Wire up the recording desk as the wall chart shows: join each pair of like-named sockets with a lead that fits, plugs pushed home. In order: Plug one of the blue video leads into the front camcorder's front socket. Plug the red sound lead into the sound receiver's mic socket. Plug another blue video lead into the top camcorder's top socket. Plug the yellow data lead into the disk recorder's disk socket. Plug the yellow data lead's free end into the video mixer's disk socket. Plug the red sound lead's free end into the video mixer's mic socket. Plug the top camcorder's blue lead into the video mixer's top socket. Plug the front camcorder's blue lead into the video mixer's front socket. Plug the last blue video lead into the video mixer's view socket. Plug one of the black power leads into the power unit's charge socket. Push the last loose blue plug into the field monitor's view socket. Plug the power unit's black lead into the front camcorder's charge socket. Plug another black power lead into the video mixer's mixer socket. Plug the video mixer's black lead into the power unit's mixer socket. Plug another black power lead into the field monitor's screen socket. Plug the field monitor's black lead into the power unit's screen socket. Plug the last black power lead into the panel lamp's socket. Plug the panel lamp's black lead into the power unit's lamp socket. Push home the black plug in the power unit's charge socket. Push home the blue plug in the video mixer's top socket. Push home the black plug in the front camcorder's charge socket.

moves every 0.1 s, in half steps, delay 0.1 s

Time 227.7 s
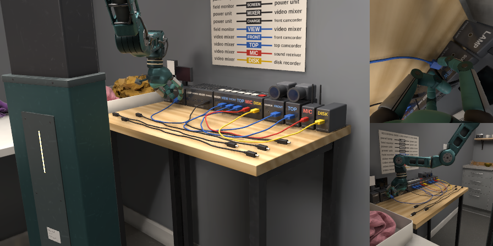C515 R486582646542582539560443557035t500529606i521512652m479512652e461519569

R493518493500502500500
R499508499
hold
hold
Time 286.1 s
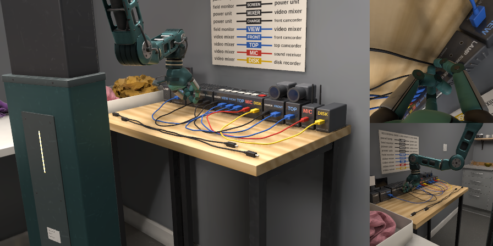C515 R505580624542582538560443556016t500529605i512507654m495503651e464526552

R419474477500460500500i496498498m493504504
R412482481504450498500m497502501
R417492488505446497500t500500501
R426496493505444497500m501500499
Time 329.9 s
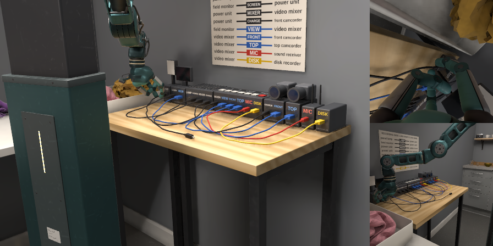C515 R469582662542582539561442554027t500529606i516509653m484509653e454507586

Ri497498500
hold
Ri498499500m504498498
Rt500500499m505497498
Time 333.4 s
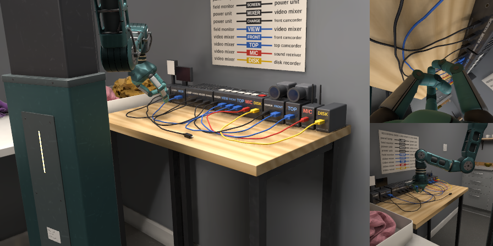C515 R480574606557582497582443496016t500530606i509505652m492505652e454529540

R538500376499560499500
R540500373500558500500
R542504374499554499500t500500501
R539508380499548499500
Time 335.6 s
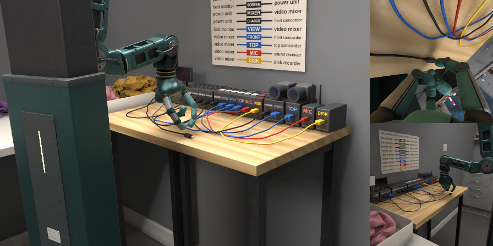C515 R497582546534582454549443434026t500528604i515509652m485509652e439527515

hold
Rt500501501
Rt500501502
Rt500501502
hold
R500512500t500500501
R500524500
R500526497499502501500
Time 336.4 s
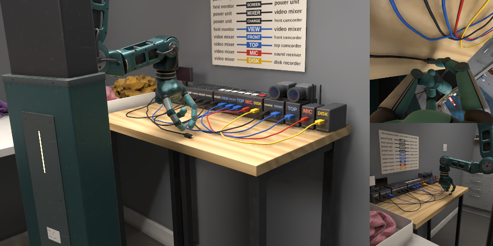C515 R497584546534582454549443434026t500530606i515509652m485509652e439527515

R501522499
R501514499500500500500
R501508499
hold
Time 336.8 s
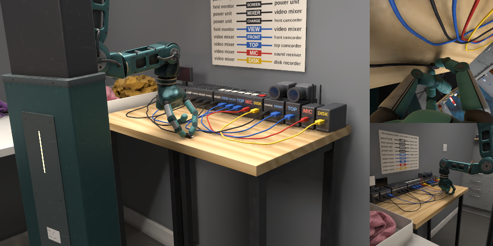C515 R498588545534582453549442434026t500529607i515509652m485509652e439528515

hold
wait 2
Ri493496500m506496500
hold
hold
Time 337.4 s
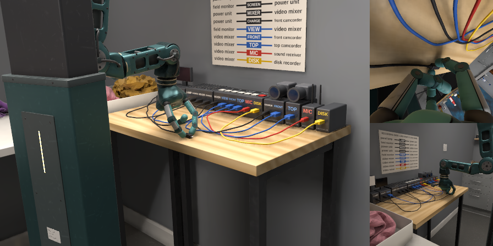C515 R498588545534582454549443434025t500529607i515508652m486508652e439528515

Ri493496499m507496499
Ri491495498m509495498
Ri490494498
Ri488493495m511493496
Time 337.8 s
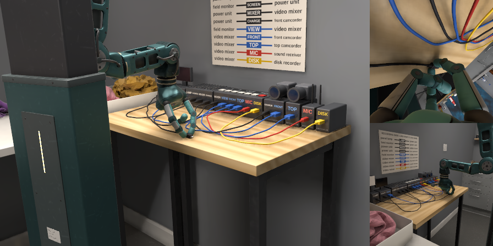C515 R498587545534582454548442434021t500529607i512507655m488507655e439528515

Ri486492493m514492493
Ri487493493m515492492
Ri488493493m514492492
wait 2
R500484500
R498464506501496501500
R488450529501484501500
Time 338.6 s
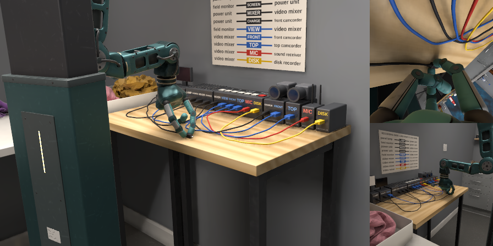C515 R498586545534582454549442434021t500529607i512507655m488507655e439528515

R475448555500472500500
R464460586500460500500
R460478606500452500500
R460490612499446501500
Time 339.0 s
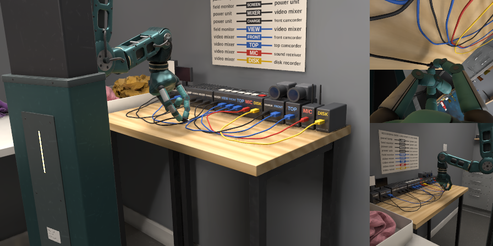C515 R493576556542582462560443444021t500530606i512507655m488507655e444528514

R461496607499444501500
R459500600501444501500
R459504595501444501500
R462502592500442503500
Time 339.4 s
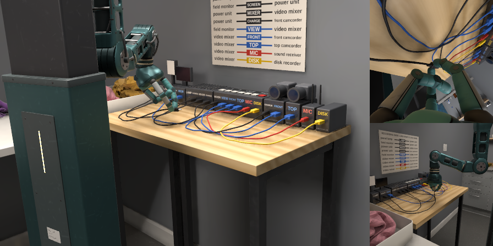C515 R485575580554582481577442473021t500529607i512507655m488507655e451529523

R465498591500442503500
R466498593501444501500
R469498595501444501500
R479500602500444503500
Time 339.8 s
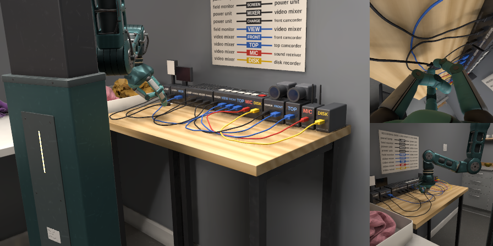C515 R477575600557582504582443507021t500529607i512507655m488507655e453529534

R495502605500444503500
R529508597501446501500
R557514583500452500500
R566516567500460500500
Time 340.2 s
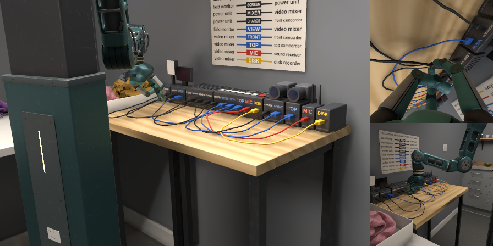C515 R476576622550582526573443539021t500530607i512507655m488507655e454527548

R560516553501470501500
R546514538501482501500
R534510528500490500500
R522504517
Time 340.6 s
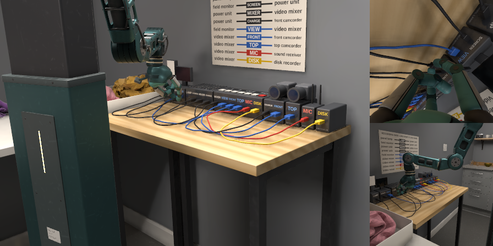C515 R488579633543583537563444553021t500529607i512507655m488507655e460524558

R515500510
hold
R501500501
hold
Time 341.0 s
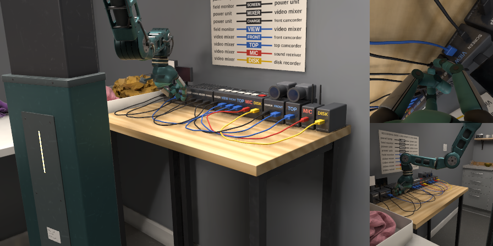C515 R492580637542583538562444555021t500530607i512507655m488507655e462522561

hold
R503502503
R506504502499498501500
R507504504
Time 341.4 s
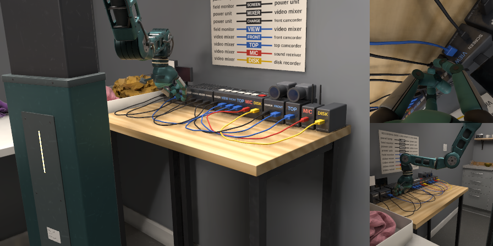C515 R493580637542583538562444555021t500529607i512507655m488507655e462522562

R506502505
R504500504
hold
hold
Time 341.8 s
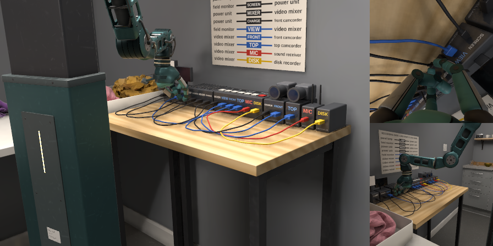C515 R494581638541583538561445556021t500530607i512507655m488507655e463522563

hold
R500498500
R501498501
R503498503
R506500505
R506500505
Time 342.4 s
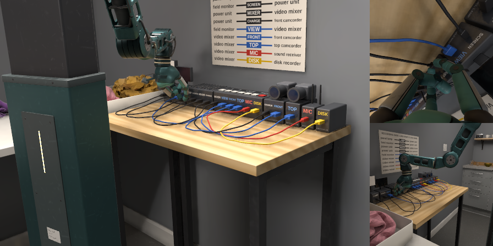C515 R494580638541583538561444556021t500529607i512507655m488507655e463521563

R506500505
R505500507
R506500508
R507502507
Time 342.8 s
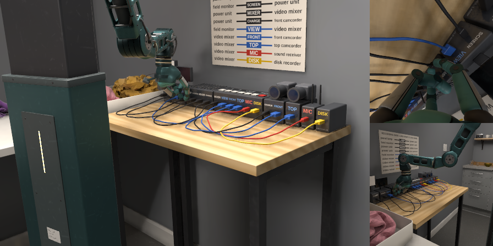C515 R495580639541583537561445556021t500530607i512507655m489507655e463521564

R510504504500500500500
R507502504
R505498507
hold
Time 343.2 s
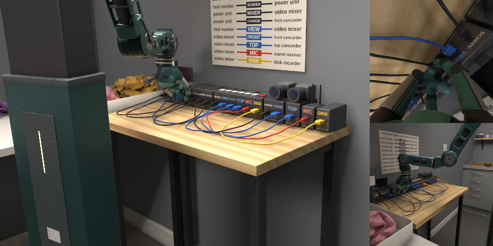C515 R496581639541584537562445557020t500529607i511507655m489507655e464520565

hold
hold
Rt500500499i506503500m494503500
Ri508504500m492504500
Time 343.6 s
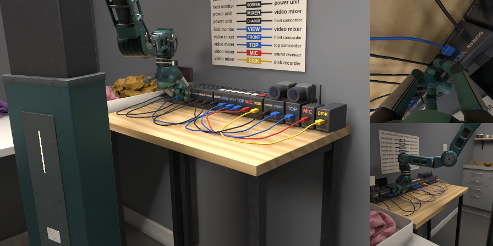C515 R495580639541584537562445556020t500530607i512507655m489507655e464520565

Rt500500501
Rt500500501i505503500m494503500
Ri500500499m499500499
Rm501499499
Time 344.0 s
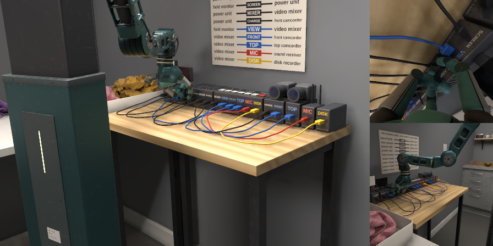C515 R496581640541583537562445556031t500530607i519511654m482511654e464520566

Ri498499499m502499499
hold
hold
Ri500500499
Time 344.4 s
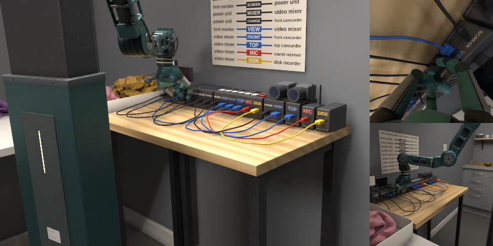C515 R496580640541583537562445556030t500530607i517510653m483510653e464520566

hold
hold
R491502492501500499500
R482502484
R481504483503502497500
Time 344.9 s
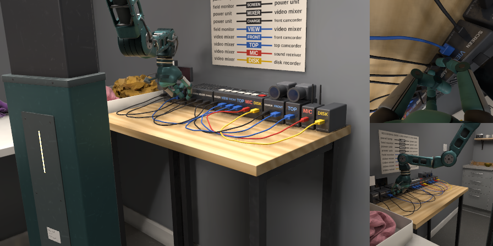C515 R496581640541583538561444556029t500530607i517510652m483510653e464521565

R485506487
hold
R499502499
hold
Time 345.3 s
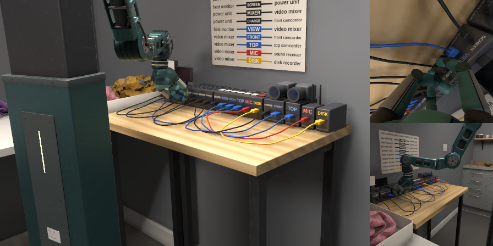C515 R492581637542582538561443555029t500530607i517510652m483510653e461523561

hold
Ri493496501m508495500
hold
Ri492496500m507496499
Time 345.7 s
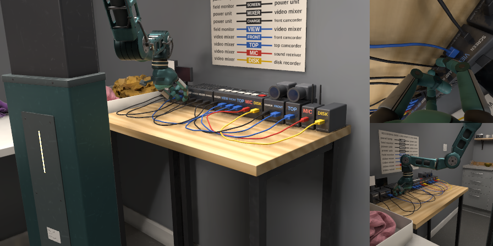C515 R492582637542582538561443555029t500530607i517510652m483510653e461523561

hold
hold
Ri497498498m502499499
Ri496498498m503498499
